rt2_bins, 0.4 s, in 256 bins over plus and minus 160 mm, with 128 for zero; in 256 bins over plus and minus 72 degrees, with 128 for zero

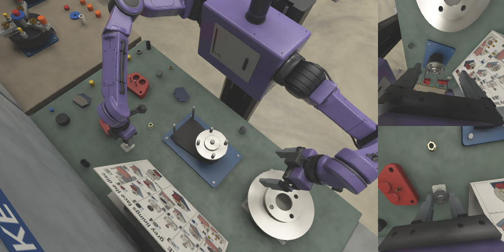R 579 -86 75, 1 0 -100, -7 100 0, 39. L 355 355 253, 8 -46 -88, 98 18 0, 94. Base. Camera 676 293 888, -34 -28 -90, -71 70 5

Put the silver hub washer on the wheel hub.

0 106 147 170 128 128 149 175 128 128 128 128 128 128 0 128 128 128
